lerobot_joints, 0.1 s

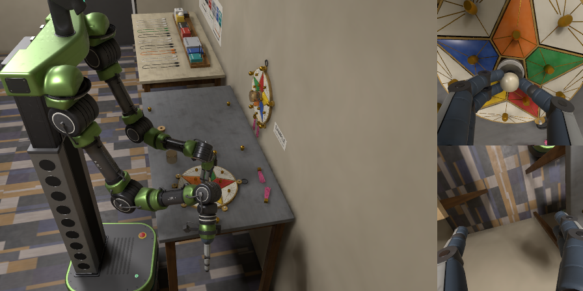R joints 20 17 102 -38 -101 -123, 520 -451 972, 0 0 -100, 0 100 0, 126, tips 0 -75 146, 12 74 147, -12 74 147. L joints -31 19 81 -39 -102 -90, 536 20 859, -1 -2 -100, 41 91 -2, 20, tips 0 20 145, 12 -17 146, -12 -17 147. Torso joints 668. Base. Camera 487 -1216 2110, 6 76 -64, 100 -4 4
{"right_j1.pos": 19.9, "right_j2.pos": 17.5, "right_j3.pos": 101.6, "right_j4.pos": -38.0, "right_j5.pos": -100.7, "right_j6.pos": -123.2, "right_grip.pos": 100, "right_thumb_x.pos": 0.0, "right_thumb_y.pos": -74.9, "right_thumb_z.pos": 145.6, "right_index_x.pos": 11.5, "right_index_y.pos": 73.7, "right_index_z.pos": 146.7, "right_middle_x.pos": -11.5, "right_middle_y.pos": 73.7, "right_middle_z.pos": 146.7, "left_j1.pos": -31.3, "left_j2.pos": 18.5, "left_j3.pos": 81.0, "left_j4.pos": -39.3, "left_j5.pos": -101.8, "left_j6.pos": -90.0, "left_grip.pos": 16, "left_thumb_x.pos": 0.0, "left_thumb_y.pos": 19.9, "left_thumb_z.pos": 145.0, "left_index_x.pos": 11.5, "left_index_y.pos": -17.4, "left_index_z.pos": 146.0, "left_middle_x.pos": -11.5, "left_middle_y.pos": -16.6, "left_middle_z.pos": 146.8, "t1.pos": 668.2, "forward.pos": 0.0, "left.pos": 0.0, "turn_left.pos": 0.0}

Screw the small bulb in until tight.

{"right_j1.pos": 19.9, "right_j2.pos": 17.5, "right_j3.pos": 101.6, "right_j4.pos": -38.0, "right_j5.pos": -100.7, "right_j6.pos": -123.2, "right_grip.pos": 100, "right_thumb_x.pos": 0.0, "right_thumb_y.pos": -74.8, "right_thumb_z.pos": 145.6, "right_index_x.pos": 11.5, "right_index_y.pos": 73.6, "right_index_z.pos": 146.8, "right_middle_x.pos": -11.5, "right_middle_y.pos": 73.6, "right_middle_z.pos": 146.8, "left_j1.pos": -31.4, "left_j2.pos": 16.3, "left_j3.pos": 84.0, "left_j4.pos": -38.8, "left_j5.pos": -95.5, "left_j6.pos": -98.5, "left_grip.pos": 4, "left_thumb_x.pos": 0.0, "left_thumb_y.pos": 15.3, "left_thumb_z.pos": 143.2, "left_index_x.pos": 11.5, "left_index_y.pos": -14.3, "left_index_z.pos": 145.2, "left_middle_x.pos": -11.5, "left_middle_y.pos": -11.5, "left_middle_z.pos": 144.9, "t1.pos": 668.2, "forward.pos": 0.0, "left.pos": 0.0, "turn_left.pos": 0.0}
